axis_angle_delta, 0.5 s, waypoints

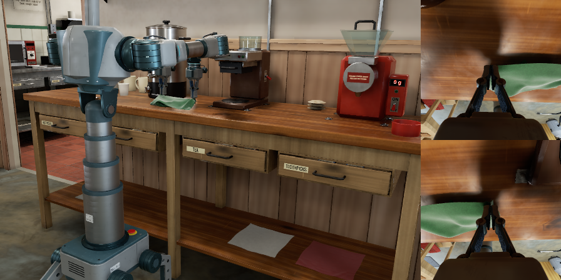R 567 -80 960, -1 0 -100, 0 -100 0, 2. L 568 115 960, -1 0 -100, 0 -100 0, 2. Base. Camera -1061 -1145 1226, 83 49 -25, 51 -86 1

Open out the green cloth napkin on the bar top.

right position: 2.4 0.0 -3.7; rotation: 0.42 -0.90 -0.03 0.7; gripper: 0.0
left position: 2.3 0.0 -3.6; rotation: -0.17 -0.99 -0.02 0.6; gripper: 0.1
base: 0.0 0.0 0.0
